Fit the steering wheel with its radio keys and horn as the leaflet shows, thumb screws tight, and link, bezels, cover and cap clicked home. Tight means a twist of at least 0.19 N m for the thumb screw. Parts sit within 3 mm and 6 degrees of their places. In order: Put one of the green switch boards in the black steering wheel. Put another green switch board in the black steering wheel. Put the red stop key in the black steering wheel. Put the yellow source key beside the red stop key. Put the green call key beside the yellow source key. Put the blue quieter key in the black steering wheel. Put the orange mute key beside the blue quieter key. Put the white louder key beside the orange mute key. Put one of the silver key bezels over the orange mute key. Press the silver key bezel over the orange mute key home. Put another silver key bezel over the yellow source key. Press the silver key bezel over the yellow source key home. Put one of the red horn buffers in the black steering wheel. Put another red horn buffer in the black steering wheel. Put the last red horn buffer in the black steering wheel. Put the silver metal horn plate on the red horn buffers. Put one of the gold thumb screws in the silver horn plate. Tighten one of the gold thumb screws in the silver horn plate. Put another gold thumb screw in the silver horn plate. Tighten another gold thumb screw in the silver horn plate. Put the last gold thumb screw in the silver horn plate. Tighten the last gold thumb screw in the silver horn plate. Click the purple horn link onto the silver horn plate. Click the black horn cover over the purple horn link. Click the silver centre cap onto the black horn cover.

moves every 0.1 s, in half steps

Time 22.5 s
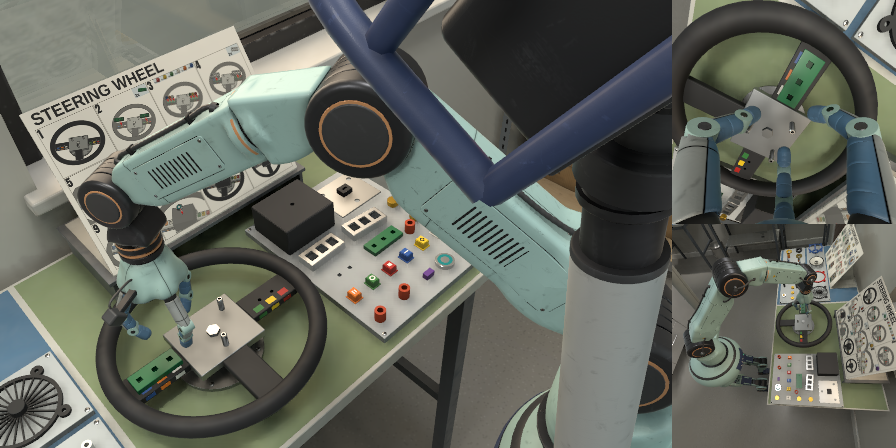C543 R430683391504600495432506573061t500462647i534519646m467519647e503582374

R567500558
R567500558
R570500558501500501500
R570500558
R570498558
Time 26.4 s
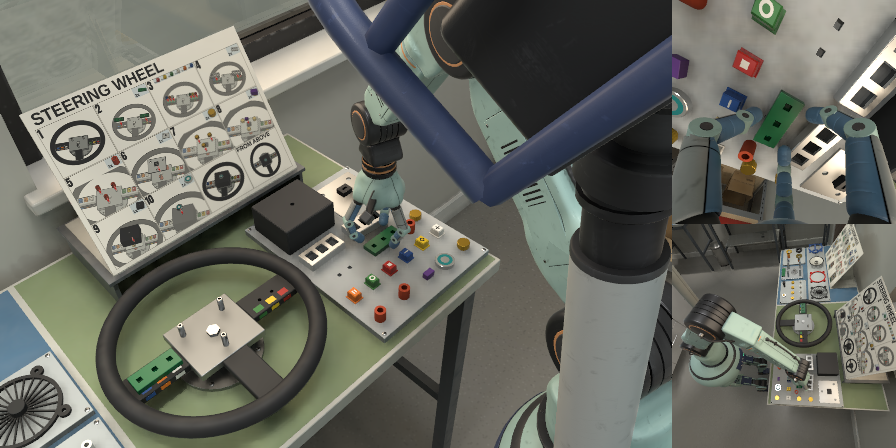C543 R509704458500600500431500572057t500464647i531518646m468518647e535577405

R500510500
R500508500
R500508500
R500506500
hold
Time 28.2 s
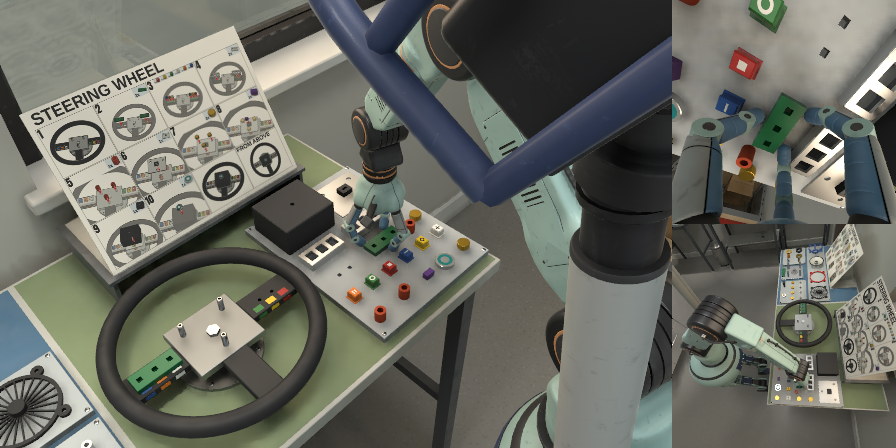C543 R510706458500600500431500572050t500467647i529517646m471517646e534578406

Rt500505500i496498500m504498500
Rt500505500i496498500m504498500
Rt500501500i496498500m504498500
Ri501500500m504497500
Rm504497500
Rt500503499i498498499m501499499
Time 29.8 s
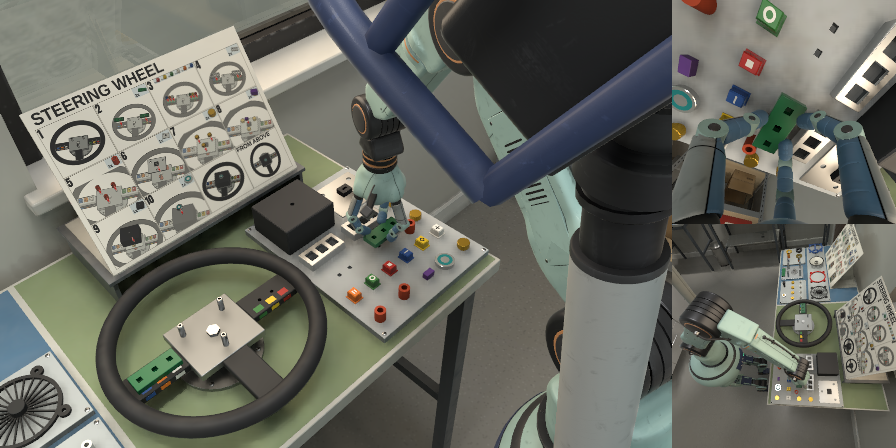C543 R510700458500600500431500572035t500471647i520513646m480514645e536575403

R500490500
hold
Ri501494499m499494499
hold
hold
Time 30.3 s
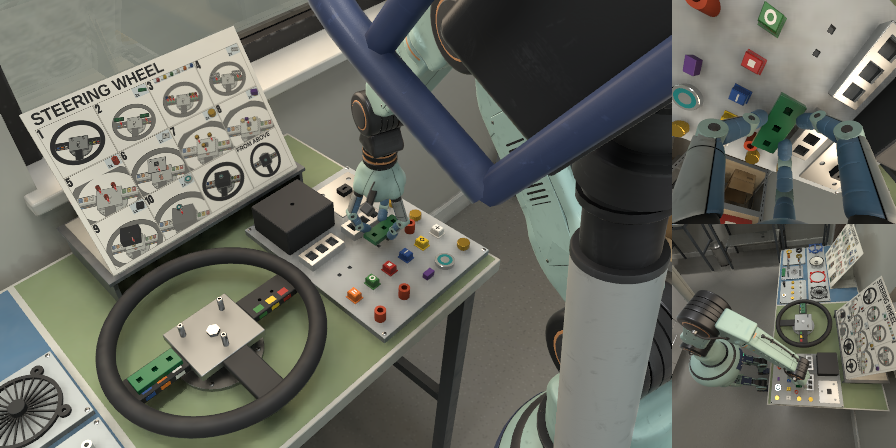C543 R510699458500600500431500572035t500470647i520513645m480513645e536574403

hold
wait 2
R499492499
R496484496
R492474494
R490464493
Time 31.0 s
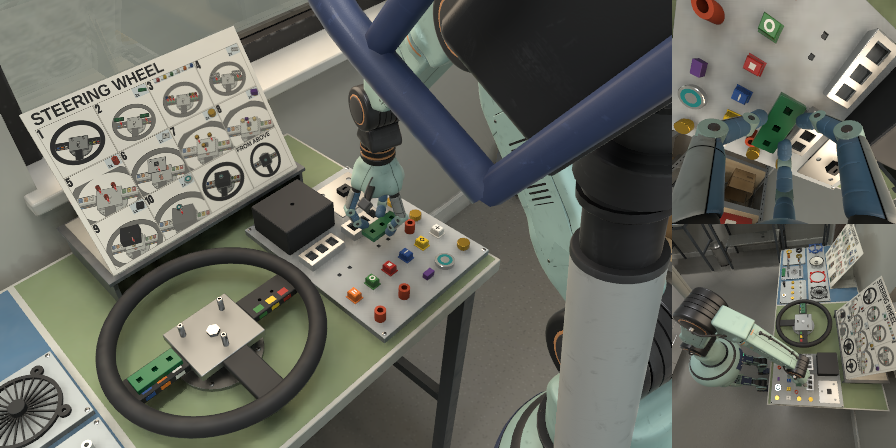C543 R508695457500600500431500572035t500470647i520513645m480513645e537573401

R488454492
R482448489499500499500
R470452479t500509497i502495499
R457462469
R446476460
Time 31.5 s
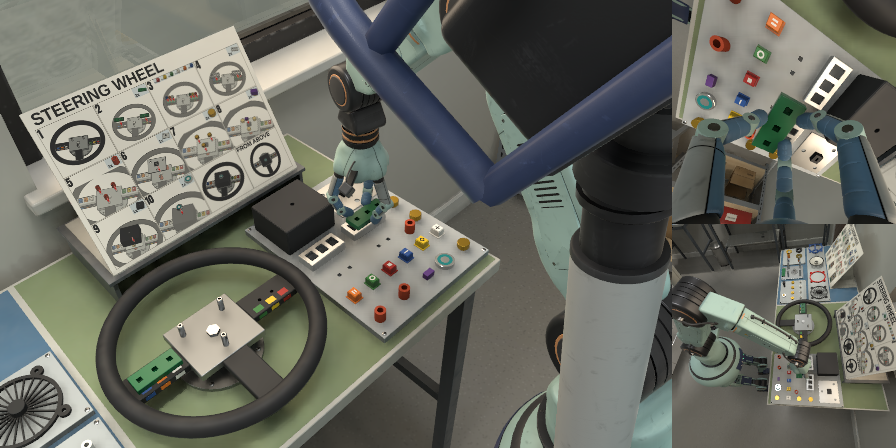C543 R500683451501600500431500572036t500470647i520513645m480513645e537568393

R437490452
R431500447
R430502445
R431502447
R428500446
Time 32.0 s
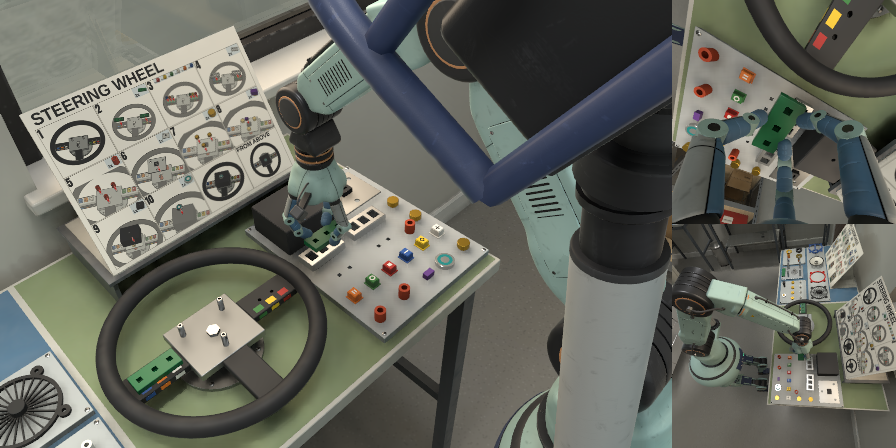C543 R482683437501600500431501572036t500470647i520513645m480513645e531567388

R428500446
R430500448
R430498448
R433500448
R441508454
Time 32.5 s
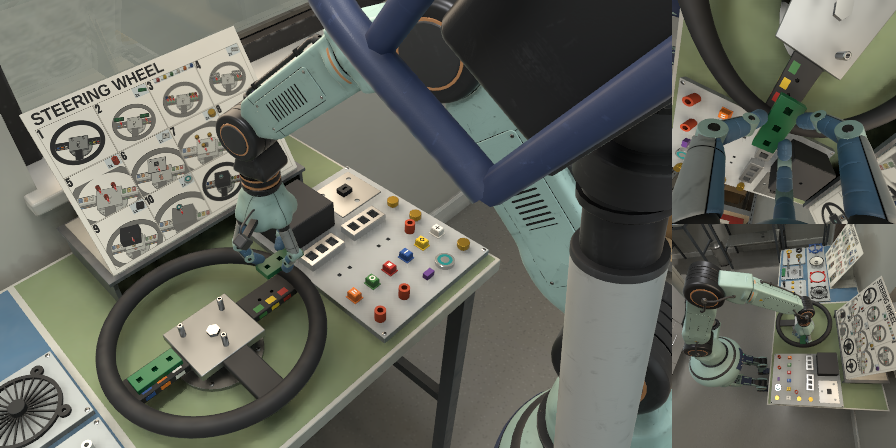C543 R463683423501600500431501572036t500470647i520513645m480513645e523570383

R453516464
R471528478
R485536490
R496536496
R499530499
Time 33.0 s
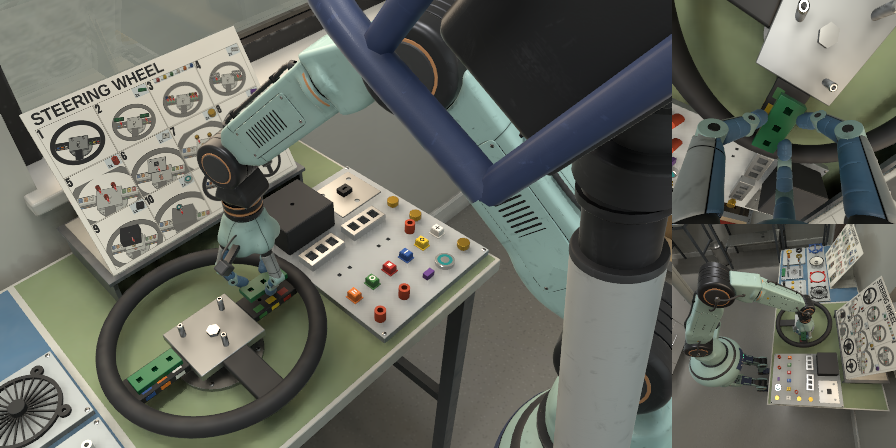C543 R457690418501600500431501572036t500470647i520513645m480513645e517574384

R499520499
R500510500
R500504500
hold
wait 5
R501502499
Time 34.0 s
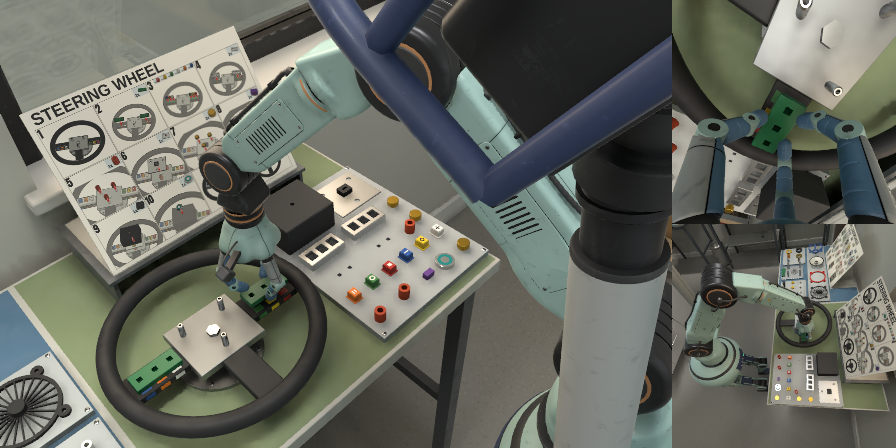C543 R457693418500600500431501572036t500470647i520513645m480513645e515576384

R501504499
R501504499
R500504500
R500506500
R500506500
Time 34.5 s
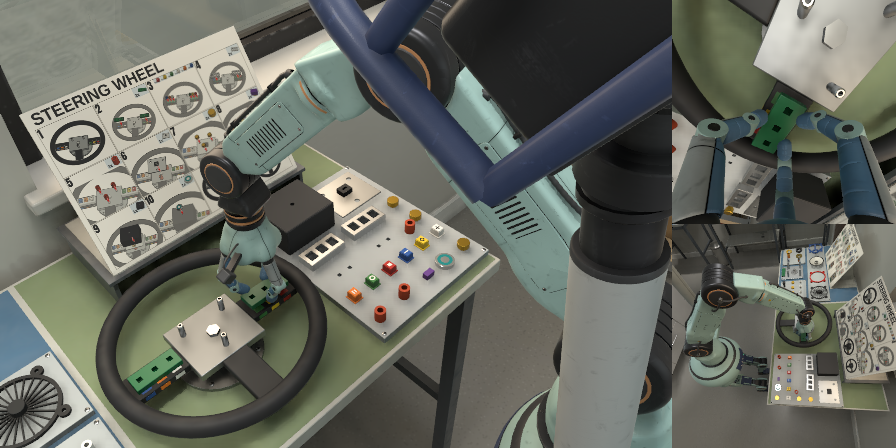C543 R457694418500600500431501572036t500470647i520513645m480513645e515576384

R500506500
R500506500
R500506500
R500506500
R500504500
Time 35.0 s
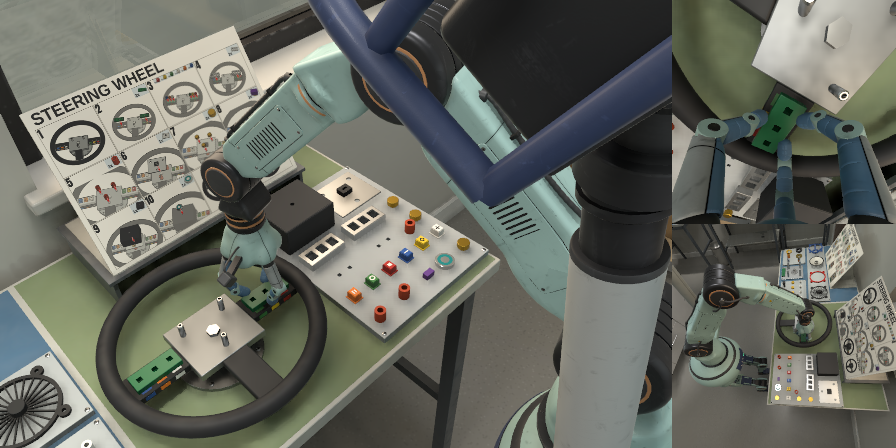C543 R457696418501600500431501572036t500470647i521513645m480513645e514577385

R500504500
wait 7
Rt500504499i501497500m500497500
Rt500501500i499500500m501500500
Rt500498500i502501500m498501500
Rt500495500i504502500m496502500
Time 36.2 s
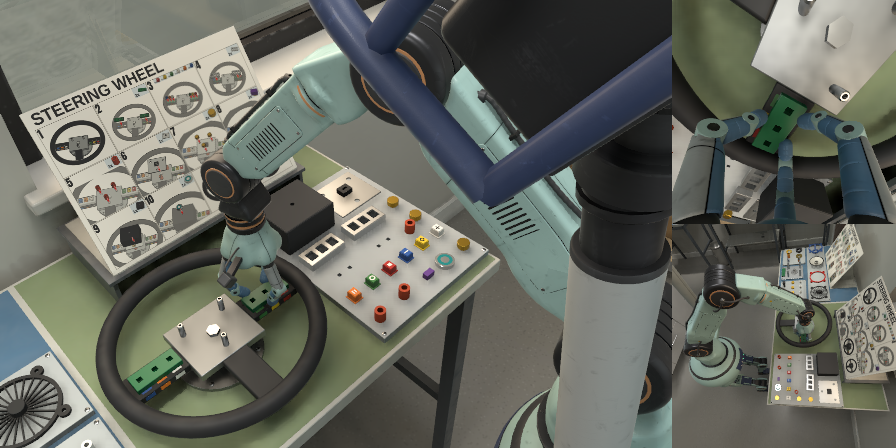C543 R457696418501600499431501572038t500469647i521514645m479514645e514577385

Rt500491500i510504501m490504501
Ri510504501m488505501
Rt500497500i509504501m487505501
Ri507503501m489504501
Rt500501500i506502501
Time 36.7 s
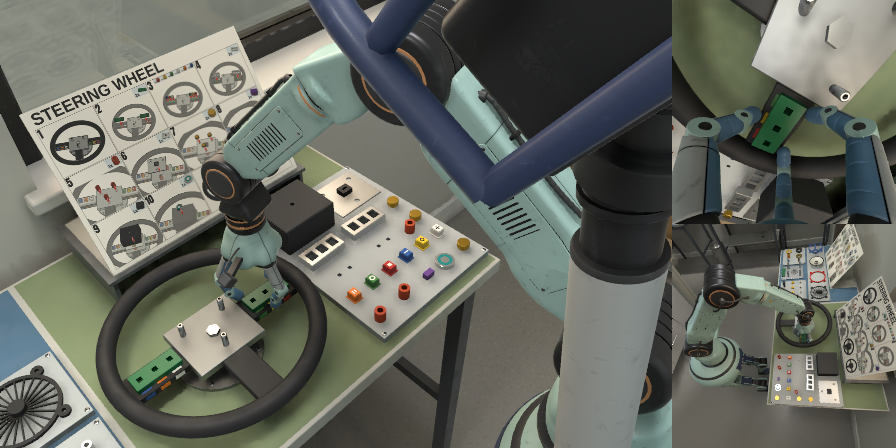C543 R457696418500600500431501572060t500462647i532518646m466519646e514577385

Rm495502501
hold
Ri502501501m499501501
hold
R500500500i501501501m500500501
R500496500m501500501
R500486500i499500500m502500500
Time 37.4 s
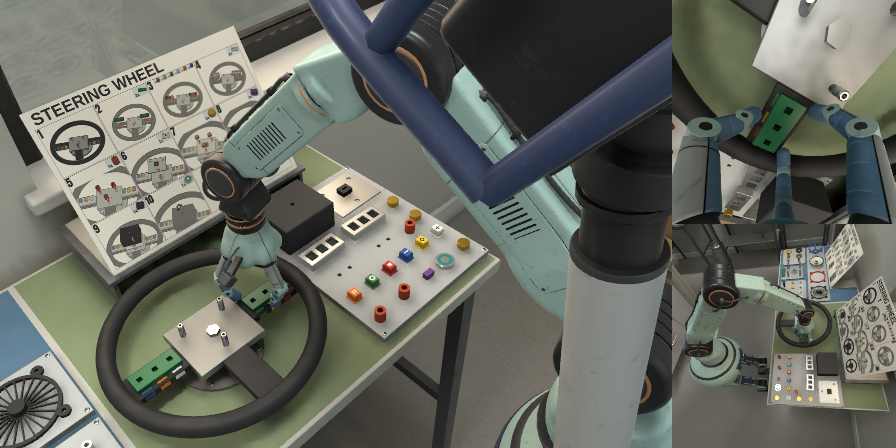C543 R457695418500600500431501572063t500463647i535520647m464520647e515577385

R500472500i498499500m503499500
R500462500i497499499m503499499
R503454500
R510458505500506500500t500503499i496498499m504498499
R522472509500520500500t500507498i492496498m508496498
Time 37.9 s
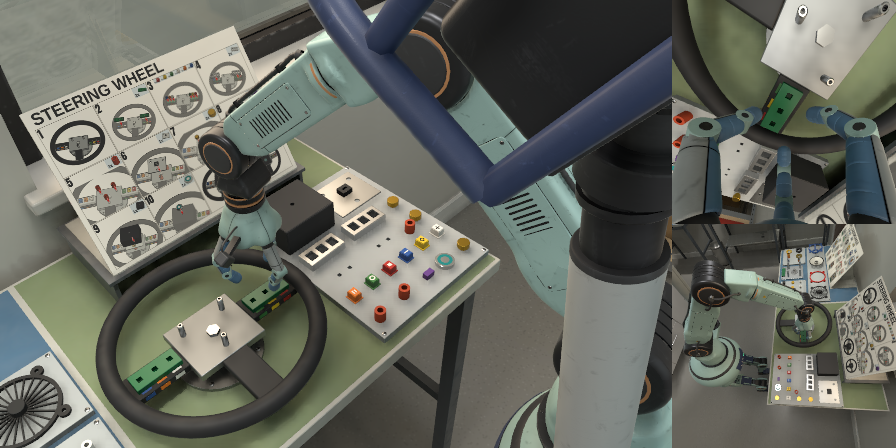C543 R459685419500600500433500575056t500464646i531518646m469518646e519572382

R531488512499530499500t500502500i498499500m502499500
R535494514500534500500t500504500i495497499m505497499
R538500511500534500500t500499501i502501501m499500501
R539500513500532500500
R541502514500532500500t500499501i501501501
